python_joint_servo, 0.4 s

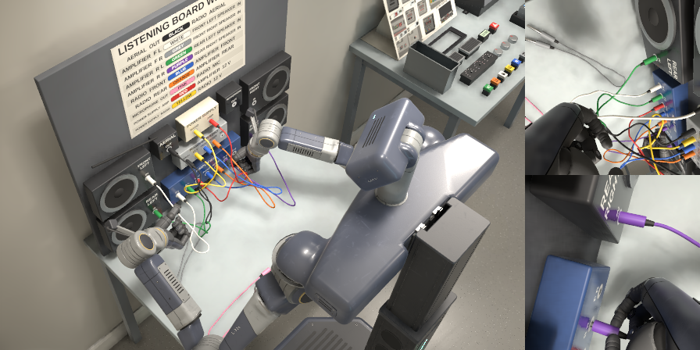R joints 23 46 -58 74 33 -75 145, 619 -73 99, 49 67 -56, -1 -64 -77, 0, tips 17 37 105, 18 59 108, 7 44 63, -10 42 57, -22 42 51. L joints 71 52 -57 95 95 -93 120, 479 225 287, 29 -95 -5, -4 -6 100, 12, tips 18 -28 106, 18 -67 108, 7 -44 74, -10 -40 66, -21 -39 59. Torso joints 571. Base. Camera -272 718 1571, 42 -45 -79, -71 -70 2
right.servo_j([0.395, 0.794, -1.020, 1.289, 0.569, -1.313, 2.529])
right.gripper.move(0.000)
right.move_thumb(0.017, 0.037, 0.105)
right.move_index(0.018, 0.059, 0.108)
right.move_middle(0.007, 0.044, 0.063)
right.move_ring(-0.010, 0.042, 0.057)
right.move_little(-0.022, 0.042, 0.051)
left.servo_j([1.233, 0.908, -0.999, 1.649, 1.652, -1.631, 2.102])
left.gripper.move(0.012)
left.move_thumb(0.018, -0.028, 0.106)
left.move_index(0.018, -0.067, 0.108)
left.move_middle(0.007, -0.044, 0.074)
left.move_ring(-0.010, -0.040, 0.066)
left.move_little(-0.021, -0.039, 0.059)
torso.move(0.571)
base.move(0.000, 0.000, 0.000)

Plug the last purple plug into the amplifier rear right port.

right.servo_j([0.371, 0.812, -1.009, 1.253, 0.571, -1.291, 2.525])
right.move_thumb(0.020, 0.051, 0.097)
right.move_index(0.022, 0.041, 0.097)
right.move_middle(0.007, 0.044, 0.062)
right.move_ring(-0.010, 0.042, 0.056)
right.move_little(-0.021, 0.041, 0.052)
left.servo_j([1.231, 0.908, -1.000, 1.645, 1.652, -1.631, 2.099])
left.move_index(0.018, -0.067, 0.107)
